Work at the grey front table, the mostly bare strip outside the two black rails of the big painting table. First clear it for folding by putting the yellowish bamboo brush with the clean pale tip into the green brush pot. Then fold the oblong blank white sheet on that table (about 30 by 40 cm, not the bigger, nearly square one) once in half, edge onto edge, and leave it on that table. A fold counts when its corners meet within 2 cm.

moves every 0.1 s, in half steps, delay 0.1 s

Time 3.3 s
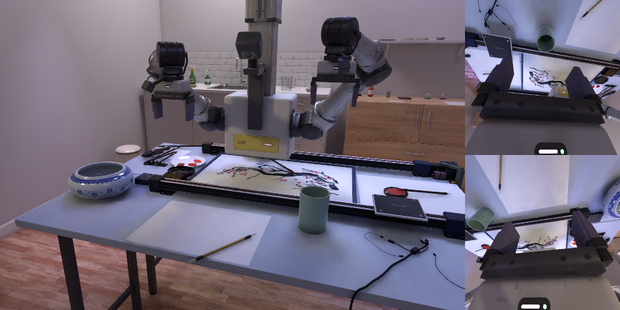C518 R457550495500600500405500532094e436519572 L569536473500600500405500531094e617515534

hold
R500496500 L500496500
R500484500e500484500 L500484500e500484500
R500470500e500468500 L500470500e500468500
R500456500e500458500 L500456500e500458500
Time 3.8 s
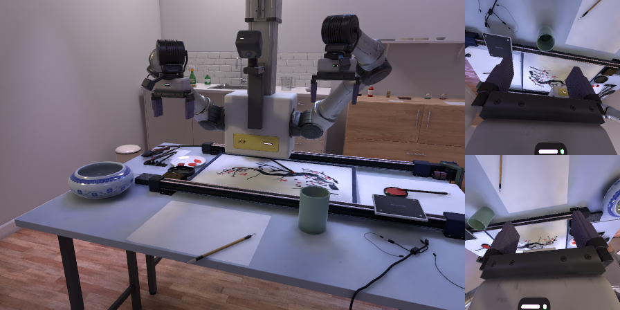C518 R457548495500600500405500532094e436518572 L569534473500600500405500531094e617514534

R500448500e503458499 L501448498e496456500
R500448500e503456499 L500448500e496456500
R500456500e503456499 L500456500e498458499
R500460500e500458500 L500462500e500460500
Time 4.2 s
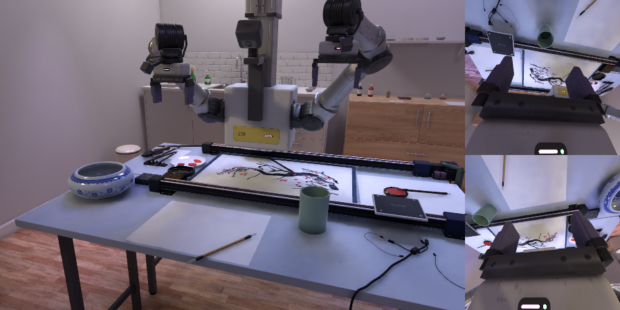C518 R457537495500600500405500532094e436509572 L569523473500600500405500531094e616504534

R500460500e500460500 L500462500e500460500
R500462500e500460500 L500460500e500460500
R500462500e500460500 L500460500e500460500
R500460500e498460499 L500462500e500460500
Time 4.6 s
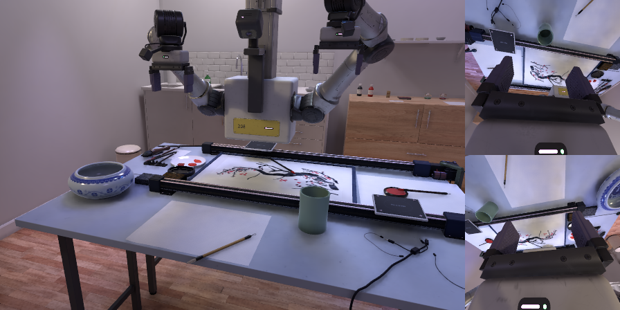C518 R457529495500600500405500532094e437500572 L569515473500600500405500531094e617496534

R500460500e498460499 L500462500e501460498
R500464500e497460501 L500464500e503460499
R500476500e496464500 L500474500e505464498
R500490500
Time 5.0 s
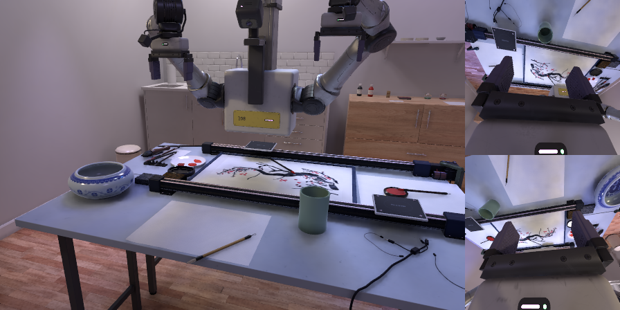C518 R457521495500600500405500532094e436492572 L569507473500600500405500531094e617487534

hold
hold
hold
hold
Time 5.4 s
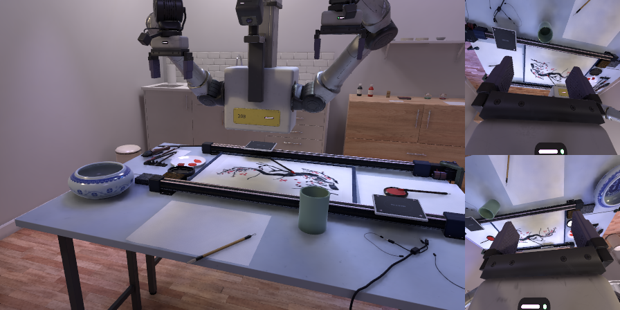C518 R457520495500600500405500532094e436489572 L569507473500600500405500531094e617485534

B500500501
B500498508
B500495520
B500491535
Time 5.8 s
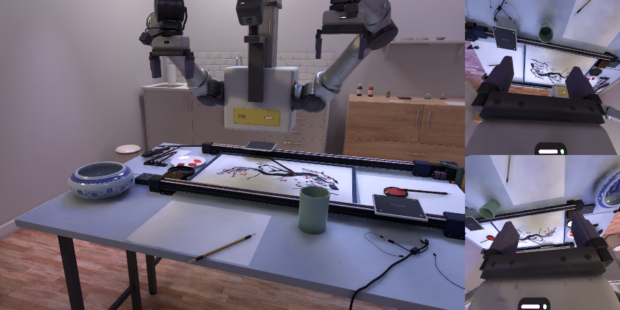C518 R458520494500600500405500530094e436489571 L571506474501600500405500530094e618485535

B500488549
B499485561
B498483568
B497481573
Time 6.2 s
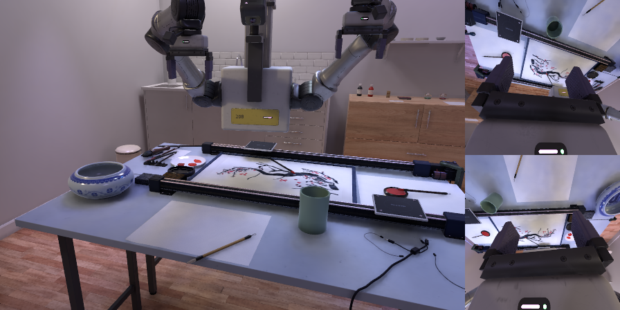C518 R474520485500600500401500516094e440489560 L588506483500600500401500515094e625485549

B496481574
B496482572
B495484567
B495486559
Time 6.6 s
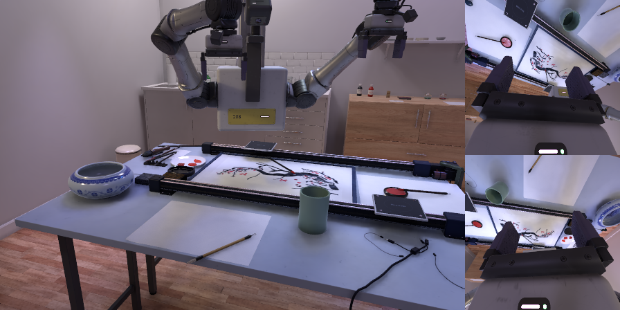C518 R498520479500600500400500494094e448489545 L610507502500600500400500493094e631485574

B495489548
B496493534
B498496519
hold
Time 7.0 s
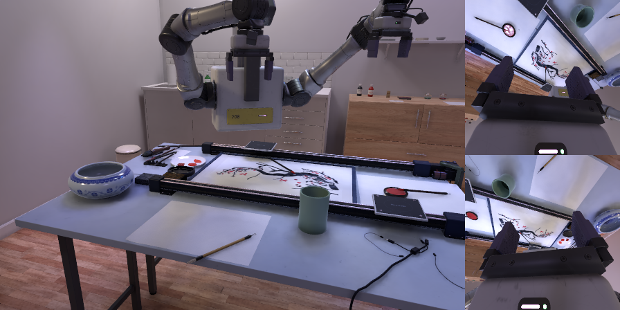C518 R513520480500600500402500481094e456489537 L621507516500600500402500481094e633485592

hold
hold
hold
hold
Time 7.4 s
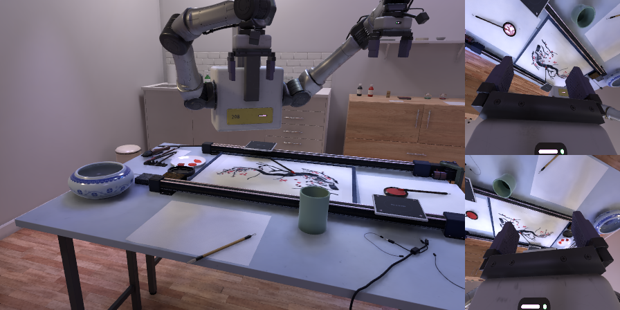C518 R513520479500600500402500481094e457489536 L622506516500600500402500480094e633485593

hold
R502500501
R504502500502502496500
R511504501504506493500
R515506501503510490500
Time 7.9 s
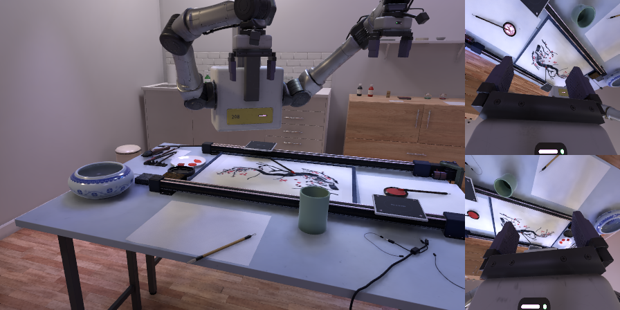C518 R514521479502600501402502482094e457490536 L622506516500600500402500480094e633485593

R522508505505512487500
R528510506508514481500
R533512506511518479500
R539510507513522475500
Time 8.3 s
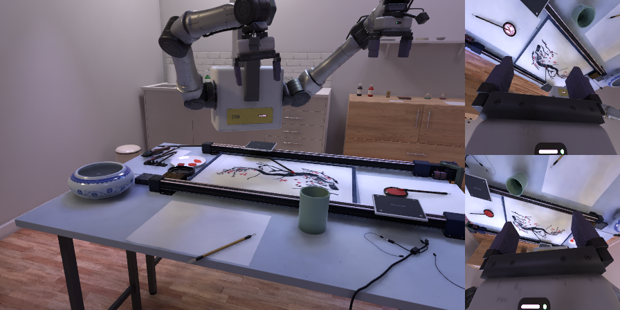C518 R519522480513599505401513492094e456491535 L622506516500600500402500480094e633485593

R544508507517526473500e497512492
R547506509522530471500
R552502509526534468500
R555498511531538467500
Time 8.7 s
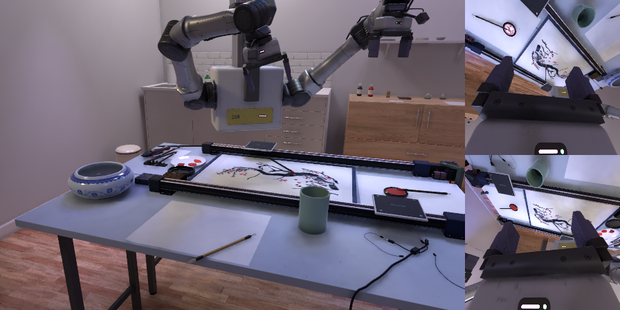C518 R529524482534593513406532515094e456494533 L622507516500600500402500480094e633485593

R556492509537540465500
R554486508544544464500
R554480506551546464500
R553474503559546466500
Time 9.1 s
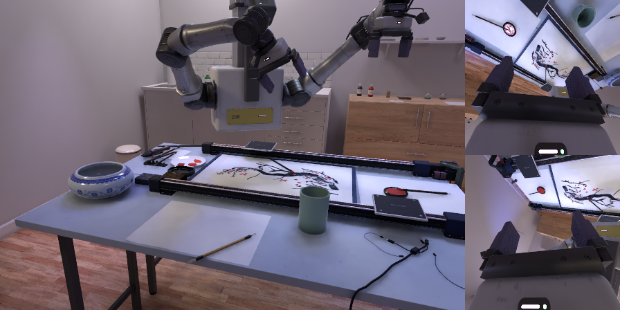C518 R541522484561575523427543553094e454500529 L622506516500600500402500480094e633485593

R549468497566548465500e492526485
R544462489575548465500
R536456483582546464500
R529454475590544466500
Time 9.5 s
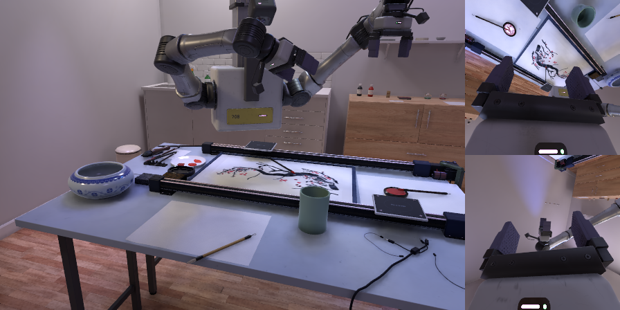C518 R550516484583548528457525587094e452505526 L622506516500600500402500480094e633485593

R521454464598542468500
R509456453605538467500
R499460443611534466500
R489468435616530464500
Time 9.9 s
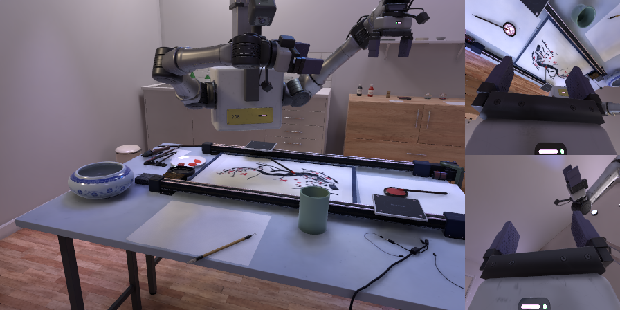C518 R555505475599503517487455588094e450513523 L622506516500600500402500480094e633485593

R482478427621526464500
R472490420626520463500
R465504416628514459500
R461520416629512457500
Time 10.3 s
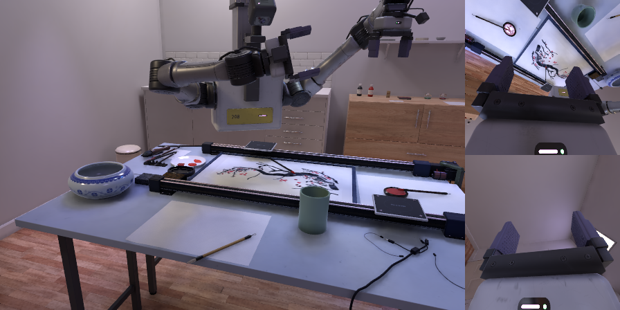C518 R550501459596474488477405522094e447522520 L622506516500600500402500480094e633485593

R456536416630508455500
R454552419632506452500
R453566426632504447500
R455578435630502447500
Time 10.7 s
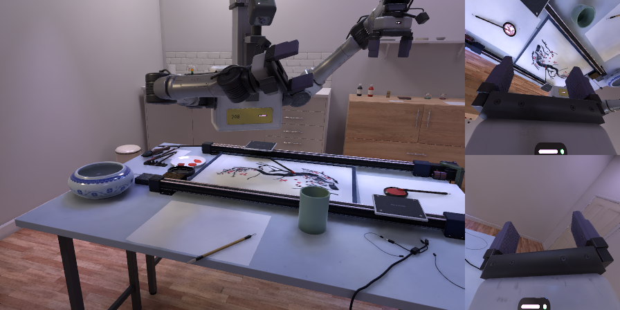C518 R541510441585472455448439440094e444531519 L622506516500600500402500480094e633485593

R458590446628502446500
R461598459626504446500
R462612469626508449500e486550497
R460626477624512457500e487540500
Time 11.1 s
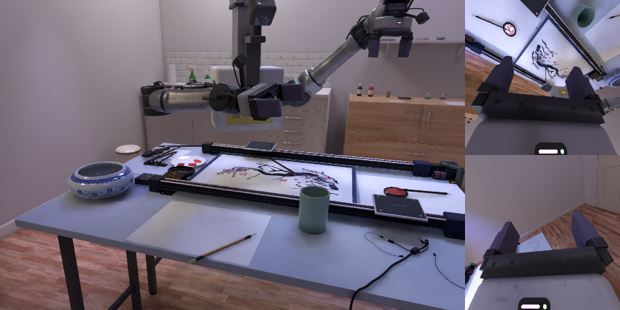C518 R532530431576495435440533427094e440540518 L622506516500600500402500480094e633485593

R459630487613516474500e487532502
R454626496597518492500e490528502
R452614506583520505500e492518503
R451606512572518513500e494510503
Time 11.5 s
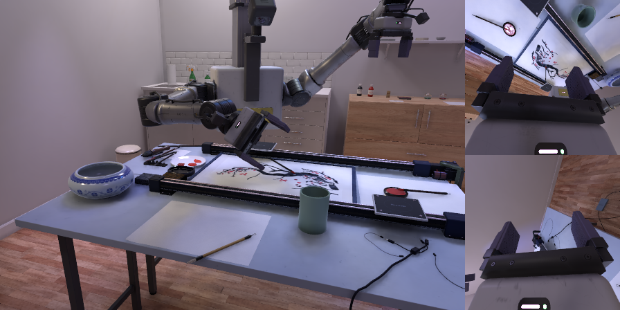C518 R523556429570536438444581483094e437548518 L622506516500600500402500480094e633485593

R448598518564516516500e497510501
R446590526560516518500e496514503
R446580533559516517500
R449570536554516517500
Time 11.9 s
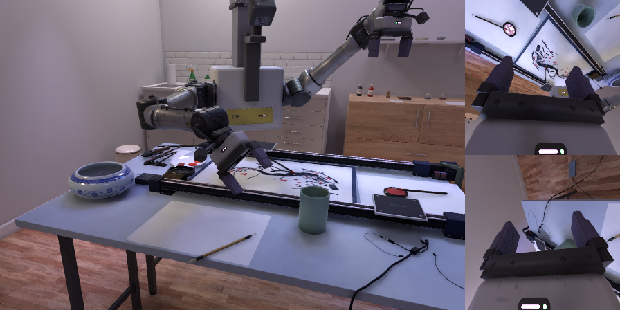C518 R512577433556569455435571528094e436551519 L622507516500600500402500480094e633485593

R450560539551516515500
R452554540548516516500e496510503
R453546541546514515500e499512502
R460538542542512515500e499510502
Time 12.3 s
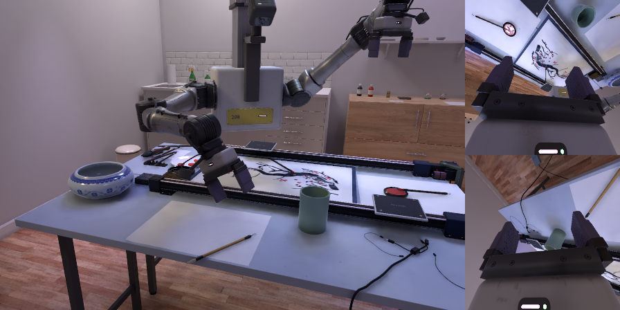C518 R501590442543588478434547558094e435552519 L622507516500600500402500480094e633485593

R462530539537512515500e499510502
R464526538534510513500
R468520535530508511500
R472516531527508512500
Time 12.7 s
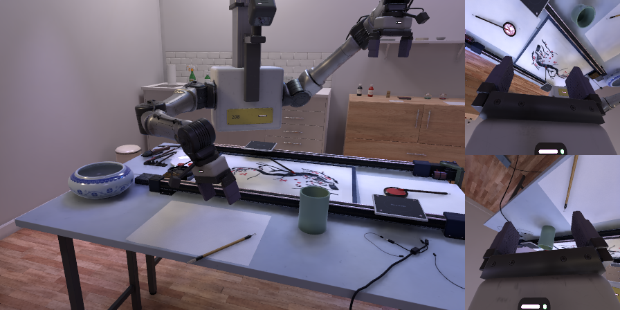C518 R493596450533594500436523573094e435554519 L622506516500600500402500480094e633485593

R475512525524508510500
R481508524520506509500
R483506520517504507500
R488504514511502506500
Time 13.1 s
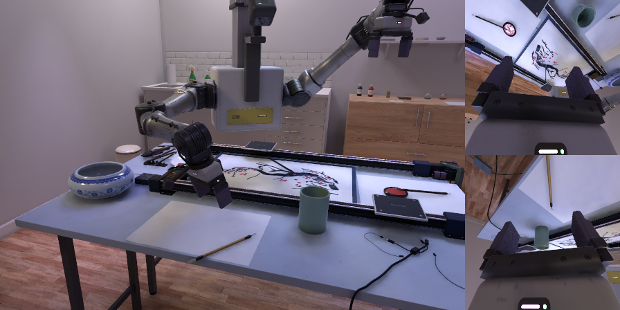C518 R488598456527595514439506579094e434555519 L622506516500600500402500480094e633485593

R491504509507502504500
R495502504
R497500501502500501500
R499500502
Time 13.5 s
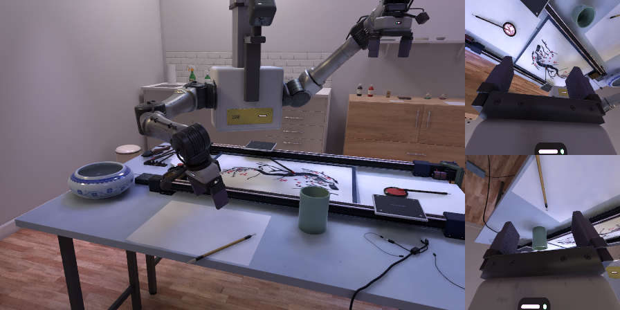C518 R487599457525595518440501580094e434555520 L622506516500600500402500480094e633485593

hold
hold
R500516500500500500460
R501536498500500500460
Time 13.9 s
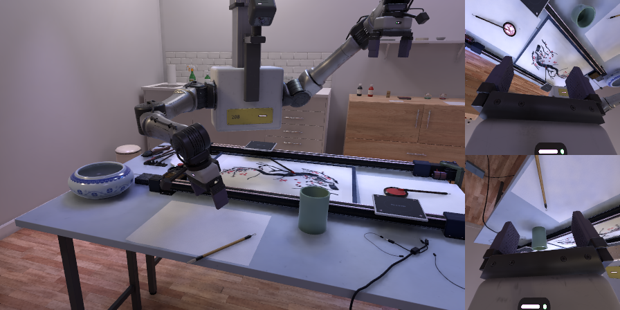C518 R486599457525595518440500580094e434555520 L622506516500600500402500480094e633485593

R502560501500500500460
R502576501
R500588500500500500460
R500592500500500500467
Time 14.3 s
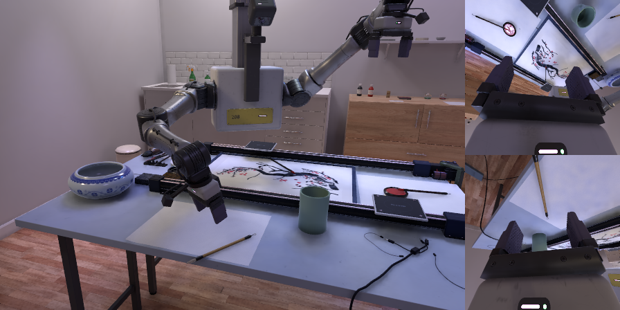C518 R487613457525595519440500580074e435561520 L622506516500600500402500480094e633485593

R500590500
R500582500
R500562500
R500542500
